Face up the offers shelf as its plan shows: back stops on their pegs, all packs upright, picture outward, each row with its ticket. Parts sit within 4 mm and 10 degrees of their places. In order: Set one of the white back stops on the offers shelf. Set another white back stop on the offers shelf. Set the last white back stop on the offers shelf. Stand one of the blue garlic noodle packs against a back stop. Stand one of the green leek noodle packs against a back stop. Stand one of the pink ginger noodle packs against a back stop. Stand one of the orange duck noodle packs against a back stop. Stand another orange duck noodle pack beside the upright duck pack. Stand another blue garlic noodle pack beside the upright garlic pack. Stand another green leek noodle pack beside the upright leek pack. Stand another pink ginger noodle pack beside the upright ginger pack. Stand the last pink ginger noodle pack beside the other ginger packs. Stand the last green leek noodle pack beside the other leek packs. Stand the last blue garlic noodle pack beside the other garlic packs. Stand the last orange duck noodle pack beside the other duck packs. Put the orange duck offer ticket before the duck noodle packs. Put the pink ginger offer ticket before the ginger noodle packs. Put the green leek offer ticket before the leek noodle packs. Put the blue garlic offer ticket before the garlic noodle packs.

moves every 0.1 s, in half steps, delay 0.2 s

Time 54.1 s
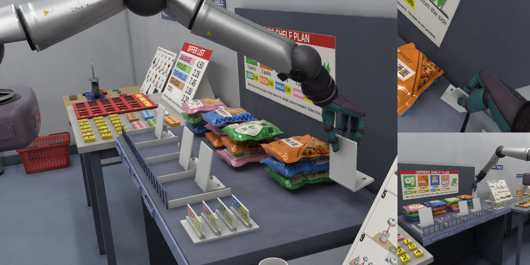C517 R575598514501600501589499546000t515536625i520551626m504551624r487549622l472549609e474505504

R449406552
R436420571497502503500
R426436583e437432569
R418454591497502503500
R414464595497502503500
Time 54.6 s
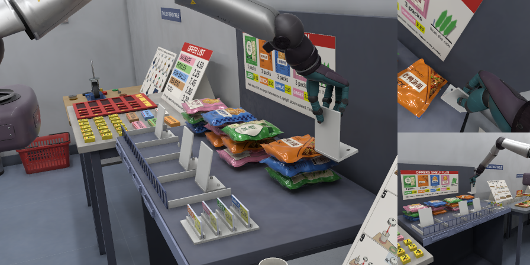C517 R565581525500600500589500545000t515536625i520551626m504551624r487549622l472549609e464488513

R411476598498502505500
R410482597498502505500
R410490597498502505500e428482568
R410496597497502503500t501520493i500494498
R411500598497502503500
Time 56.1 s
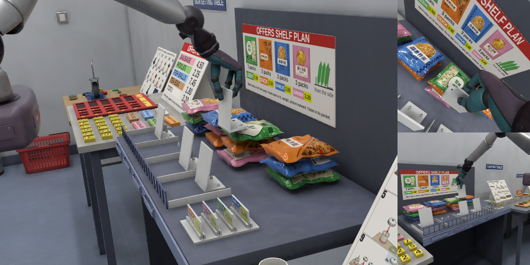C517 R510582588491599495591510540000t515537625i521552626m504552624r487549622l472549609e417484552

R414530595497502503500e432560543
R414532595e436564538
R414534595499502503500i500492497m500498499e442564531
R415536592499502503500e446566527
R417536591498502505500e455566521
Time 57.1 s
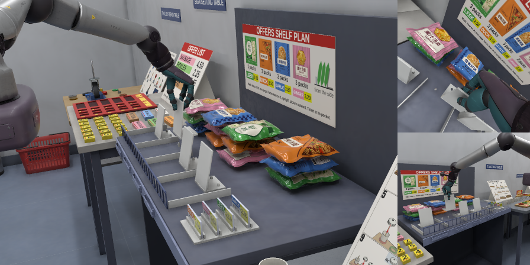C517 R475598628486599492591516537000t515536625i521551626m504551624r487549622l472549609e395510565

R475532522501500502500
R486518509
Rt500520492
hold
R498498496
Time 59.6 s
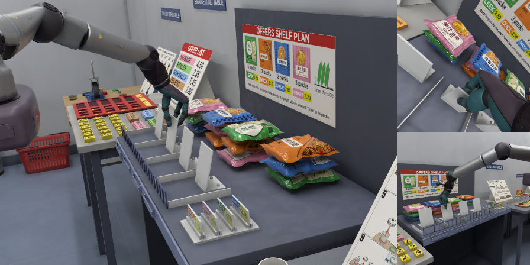C517 R471612633481598491589521540000t515536625i521552626m504552624r487549622l472549609e400520565

hold
R499496498t500510497i500497499m500499499r500498499
R501492497t500499500i500501500m500499500r500499500
R504476498t500498500i500502501m500502500r500502500l500502500
R507458501t500497499i500505501m500505500r500504500l500505500e499486498
R508438503t500492499i500516500m500512501r500518501l499511500e500480500
R509432505t500486499i500522498m500513501r500519500l499519500
R508438503t500491500i500517498m500512501r500516500l500515500
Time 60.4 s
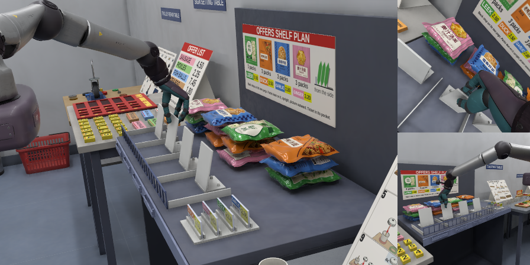C517 R472607634481598491589521540009t515532624i520556627m504557624r487555622l472554609e400517565

R507454501t500497500i500507499r500506499l500510500
R506472499l501506500
Ri500498500
R499494498m500501500l501502500
hold
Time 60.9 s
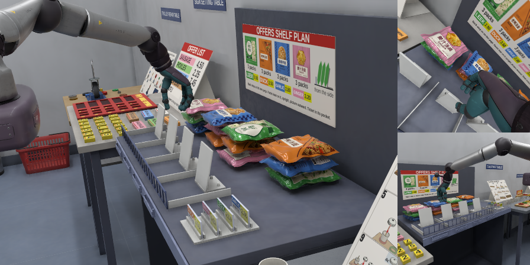C517 R474598635482598491589521540031t515524624i520570625m504568625r487570622l472571609e401513565

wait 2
R498498496
B500501500
B503506500
B509516500
B516528500
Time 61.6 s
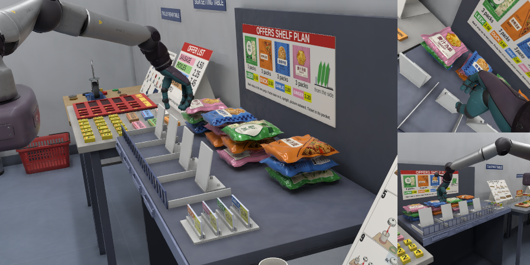C517 R473598635482598491589521540031t515524624i520570625m504569625r487570622l473572609e401513566

B522538500
B527546500
B530551500
B531554500
B531554500
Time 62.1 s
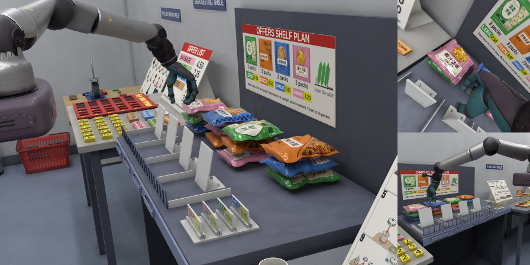C517 R479598659482598491589521540031t515524624i520570625m504569625r487570622l473572609e406514589

B529552500
B527547501
B523540500
B518530500
B511520500
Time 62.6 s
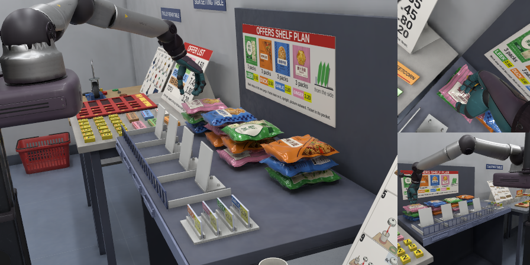C517 R485598690482598490589521540031t515524624i520570625m504569625r487570622l473572609e412513619

hold
hold
hold
hold
hold
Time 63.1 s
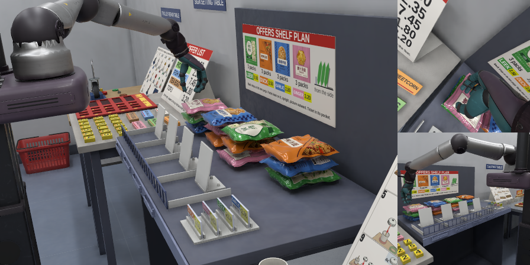C517 R486597694482598491589521541031t515524624i520570625m504569625r487570622l473572609e412513625

hold
hold
hold
R499494494499484503500t500489500i501511500m500512500r500511500l500512500
R500494491496466506500t500477500i501523500m500521501r501518501l500520499
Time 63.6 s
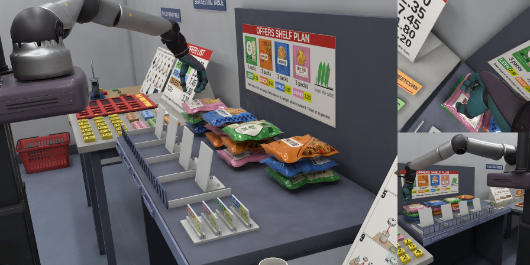C517 R486598695482598491589521540031t515524624i520570625m504569625r487570622l473572609e413513625

R501490488493448510500t500468499i500533499m500531501r501531500l499525495
R500488487491438513500t500466495i500531495m500533496r500535494l498531486
R500488487489432514500t500469491i500532486m500538485r500537486l498531479
R499486487488430512500t500472484i500526483m500526485r500530483
R498488486487428510500t499481486
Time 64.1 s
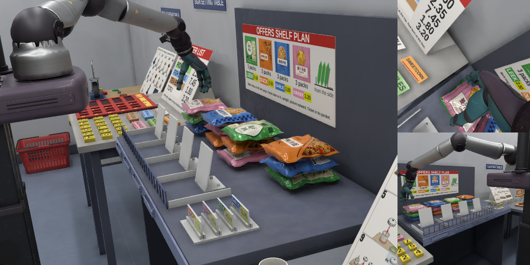C517 R486596693480596478568529567096t515483621i521611621m504612621r487612617l471612597e422508623

R498486486486428509500t498490492i500509493m500508494r500508493l499505494
R498486486484428508500t500495495l499504495e550528488
R498488486483430506500t501498497
R495490485482430504500m500501499
R495490485484430503500
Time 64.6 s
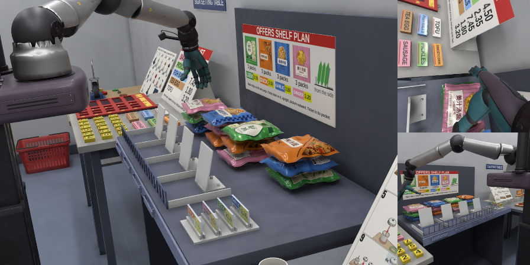C517 R486594690491591460524541588096t515464608i521630607m504630609r488631604l470624584e433510620

R494490483483430501500
R494488483482430499500
R492490482481430498500
R493490479482430495500
R493490479484430494500
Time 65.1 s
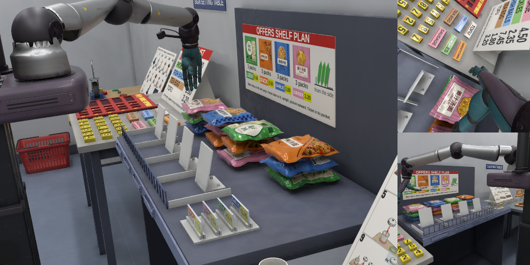C517 R486592687515585449479553582096t515463606i521630607m504631608r488631604l469625584e440518618

R492490477485430491500
R492490477486428489500
R492490477486428489500
R492490477488428488500e435458517
R494490477489430485500
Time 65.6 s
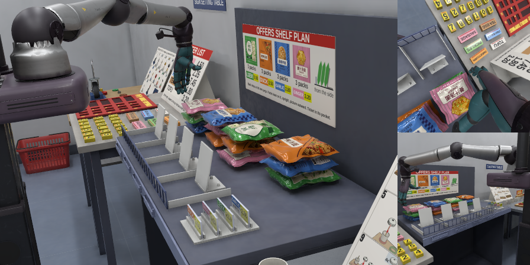C517 R486590683546577456446563555096t515463606i521630607m504631608r488631604l469625584e434515620

R493492475491430484500
R495490474492430484500
R495492474494428483500
R496492473496428482500
R496494473496430482500
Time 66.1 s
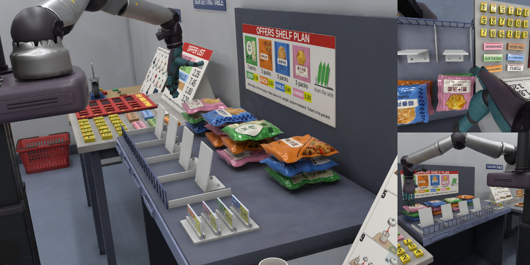C517 R487589680570569482434573518096t515463606i521630607m504631608r488631604l469625584e419503622

R497496475499434483500
R496498478500442485500e465454485
R498502481501452488500e476464487
R498502486500464491500
R499502489502474495500
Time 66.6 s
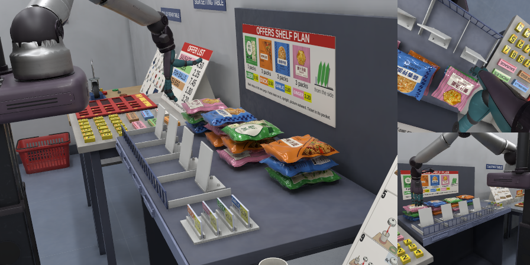C517 R487588677579559516442580488096t515463606i521630607m504631608r488631604l469625584e409491619

R498502492
hold
hold
hold
R500530496500498500500
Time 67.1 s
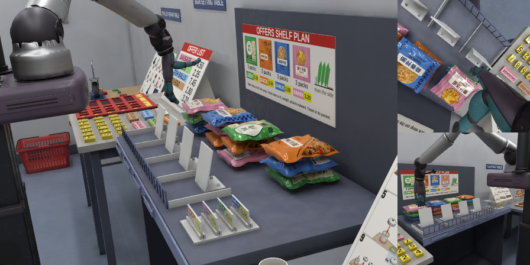C517 R487589676578557526445582482096t515463606i521630607m504631608r488631604l469625584e409488618

R502564495
R502596495
R503606497e514574525
R505602497
R511588499
R521564503
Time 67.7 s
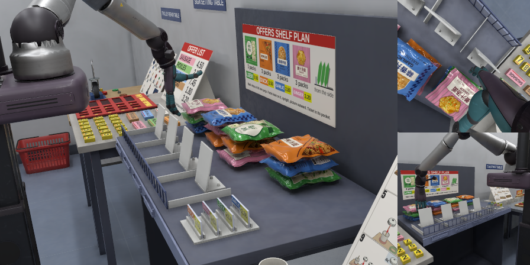C517 R487604676578557526446582482096t515463606i521630607m504631608r488631604l469625584e412499622

R535542508
R545520512
R551508516
R556500516
R559498517
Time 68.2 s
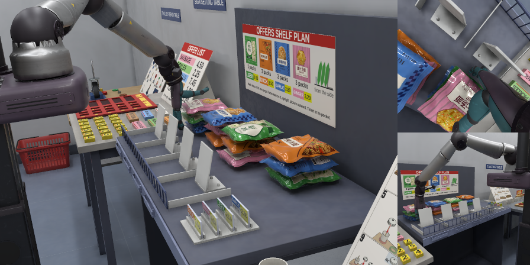C517 R494616678578558526445582482096t515463606i521630607m504631608r488631604l469625584e420510623

R561498518
R559498517
R553496515
R543490513m500499500
R514472502e504500498
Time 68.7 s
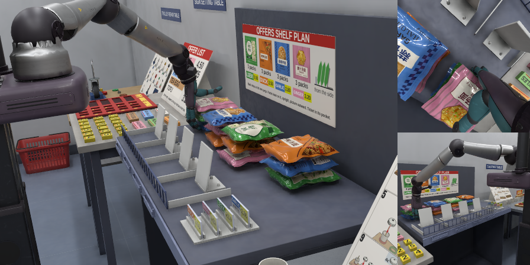C517 R506616682577558526445582482096t515463606i521630607m504631608r488631604l469625584e431518622

R484446494
R473412490m500498501
R479390492m500499501
R490388492
R495402494m500501500
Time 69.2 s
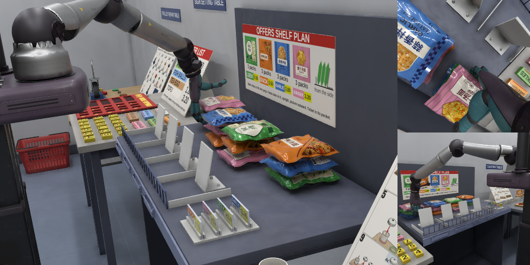C517 R507607683577557526446582482096t515463606i521630607m504630608r488631604l469625584e428509621

R497426495m500501500
R497448497e485476496
R497470497e488490499
R497484497
hold
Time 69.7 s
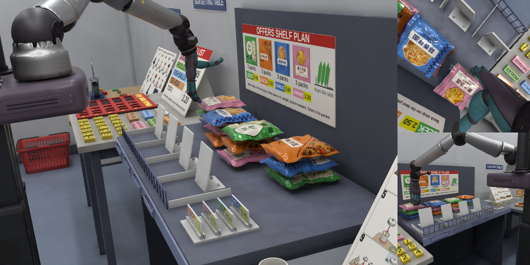C517 R507590682577558526445582482096t515463606i521630607m504631608r488631604l469625584e425499620

hold
hold
R499494470
R500492438
R501488402
R498488377
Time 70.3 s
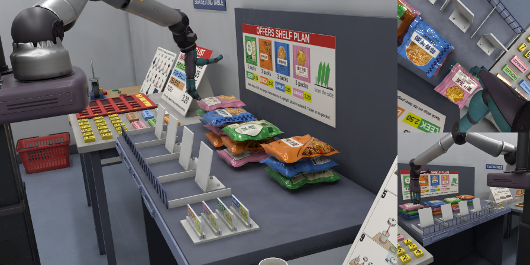C517 R506588680578557526446582482096t515463606i521630607m504631608r488631604l469625584e424495619

R498490362
R499492355499502498500
R498496362e525420444
R498498376e538428439
R498502395e544444442
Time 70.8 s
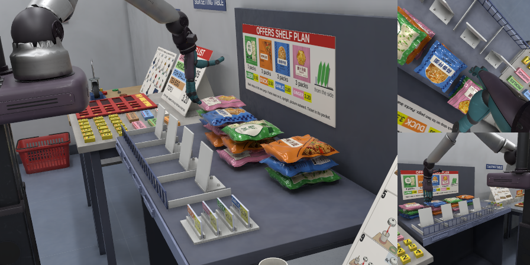C517 R507586654578557526446582482096t515463606i521630607m504631608r488631604l469625584e425477609

R499504417e538462454
R499508441e530478469
R498510461e522490481
R499508478
hold
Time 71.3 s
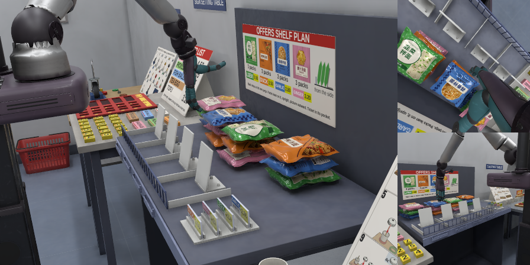C517 R507588635578557526446582482096t515463606i521630607m504631608r488631604l469625584e432468600

hold
R498498496
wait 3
R499530498
R499562498501500502500e541536512
R499596498e556558521
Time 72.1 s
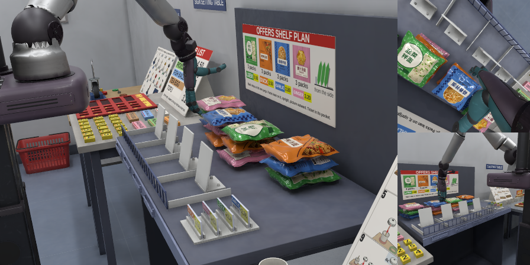C517 R507589634578557525446582482096t515463606i521630607m504631608r488631604l469625584e433468600

R499608498
R502604499
R507588501
R520564504
R532544507
